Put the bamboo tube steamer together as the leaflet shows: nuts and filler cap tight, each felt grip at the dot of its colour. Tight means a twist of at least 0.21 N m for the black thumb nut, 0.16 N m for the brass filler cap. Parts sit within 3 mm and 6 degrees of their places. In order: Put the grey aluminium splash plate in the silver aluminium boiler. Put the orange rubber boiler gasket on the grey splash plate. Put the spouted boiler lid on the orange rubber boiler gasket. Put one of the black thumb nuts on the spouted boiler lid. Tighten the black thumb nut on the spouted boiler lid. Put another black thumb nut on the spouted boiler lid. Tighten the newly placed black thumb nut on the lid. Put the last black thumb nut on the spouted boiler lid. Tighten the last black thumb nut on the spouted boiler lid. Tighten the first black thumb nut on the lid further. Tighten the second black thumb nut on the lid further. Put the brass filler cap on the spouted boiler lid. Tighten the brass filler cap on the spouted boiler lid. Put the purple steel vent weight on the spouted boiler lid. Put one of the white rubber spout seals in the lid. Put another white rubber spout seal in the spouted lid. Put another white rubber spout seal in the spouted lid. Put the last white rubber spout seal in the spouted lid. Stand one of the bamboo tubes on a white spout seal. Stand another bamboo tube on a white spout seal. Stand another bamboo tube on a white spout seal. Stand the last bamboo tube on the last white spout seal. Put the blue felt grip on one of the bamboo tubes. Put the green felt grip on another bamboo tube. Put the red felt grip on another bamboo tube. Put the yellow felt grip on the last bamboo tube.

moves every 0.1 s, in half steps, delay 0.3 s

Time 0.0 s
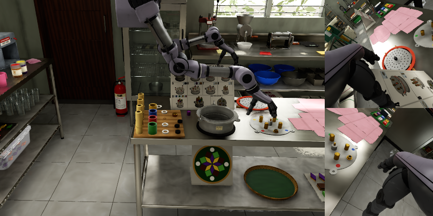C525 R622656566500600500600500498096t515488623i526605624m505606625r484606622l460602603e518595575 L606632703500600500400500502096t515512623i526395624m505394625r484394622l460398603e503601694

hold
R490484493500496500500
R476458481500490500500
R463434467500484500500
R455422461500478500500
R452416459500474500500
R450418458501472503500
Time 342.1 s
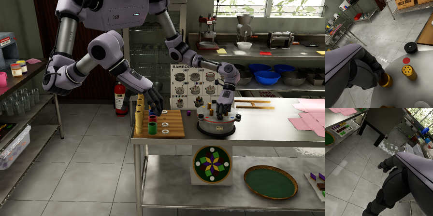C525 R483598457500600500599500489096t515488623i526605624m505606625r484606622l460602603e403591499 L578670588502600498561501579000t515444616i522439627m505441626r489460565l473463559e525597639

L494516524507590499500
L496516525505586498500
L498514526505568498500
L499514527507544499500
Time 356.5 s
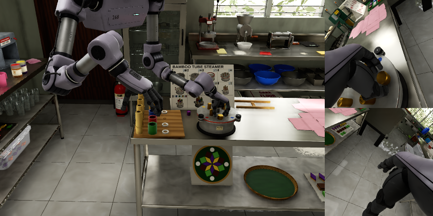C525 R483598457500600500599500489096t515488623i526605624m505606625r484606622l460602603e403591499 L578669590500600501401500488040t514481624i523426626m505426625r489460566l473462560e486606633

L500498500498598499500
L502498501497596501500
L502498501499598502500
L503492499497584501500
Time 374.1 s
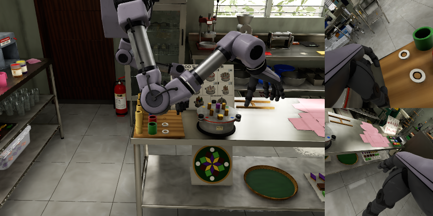C525 R584598476500600500584500555096t515488623i526605624m505606625r484606622l460602603e495591457 L517681612500600500485500599031t515486614i524424609m505456574r489460566l473462559e445598630

L466518500
hold
hold
hold
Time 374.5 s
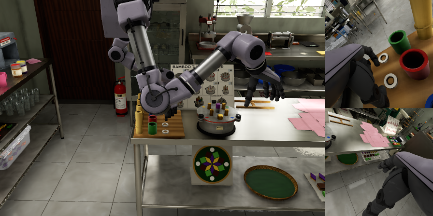C525 R584598476500600500584500555096t515488623i526605624m505606625r484606622l460602603e495591457 L505688612500600500485500599030t515485608i524423609m505456575r489460566l473462560e439595630

L502518501
L503536504
L503542504
L502536501
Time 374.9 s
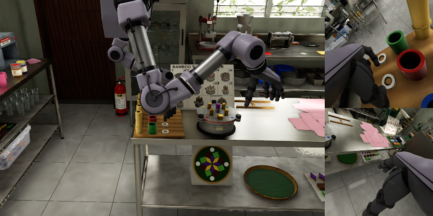C525 R584598476500600500584500555096t515488623i526605624m505606625r484606622l460602603e495591457 L505690613500600500485500599030t515485608i524423609m505456575r489460566l473462560e439596629

L500532500
L502526501
L500516500
L500506500
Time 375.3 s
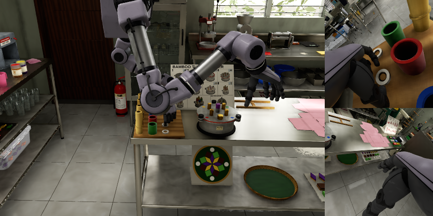C525 R584598476500600500584500555096t515488623i526605624m505606625r484606622l460602603e495591457 L505697613500600500485500599030t515485608i524423609m505456575r489460566l473462560e443598628

hold
hold
Lt500496500i500503500
L500500500t500495500i500505500
Lt500495500
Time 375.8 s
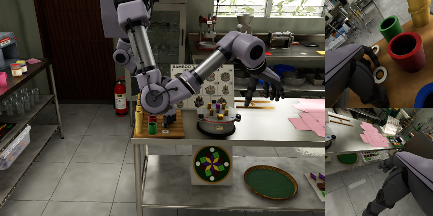C525 R584598476500600500584500555096t515488623i526605624m505606625r484606622l460602603e495591457 L505700613500600500485500599030t515485608i524423609m505456575r489460566l473462560e445599628

Lt500495500i500504500
Lt500496500i500504500
Li500504500
Lt500501500i500501500m500500499
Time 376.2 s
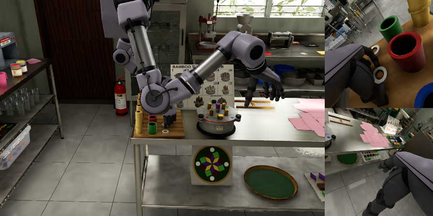C525 R584598476500600500584500555096t515488623i526605624m505606625r484606622l460602603e495591457 L505700613500600500485500599022t515480608i523428609m505456575r489460566l473462560e445599628

Lt500498499i500503499m500500497r500499498l500500498
Lr500500497
Lt501495499i500504499m500500497l500500497
L498500499i500504499m500500497r500500497
Lm500500497r500500497l500500498
L500492500i500504499m500500497l500500498
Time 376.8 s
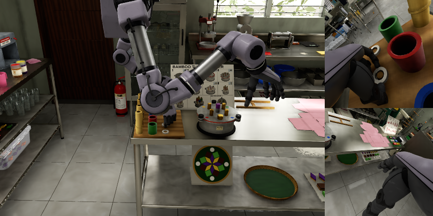C525 R584598476500600500584500555096t515488623i526605624m505606625r484606622l460602603e495591457 L505700613500600500485500599021t515479608i523430609m505456572r489460564l473462558e445599628

L502476501m500500497r500500497l500500498
L504458502t500496499m500500497r500499498l500500498
L510446498
L530438495m500499498r500499499l500499498
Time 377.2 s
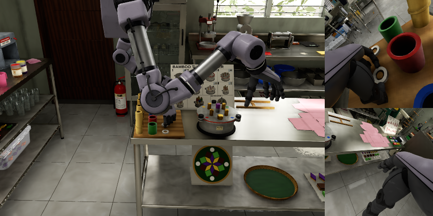C525 R584598476500600500584500555096t515488623i526605624m505606625r484606622l460602603e495591457 L505699613500600500485500599020t515478608i523430609m505456569r489460561l473462556e445598628

L555432490
L579432487
L595440487
L603452484r500499499l500499499
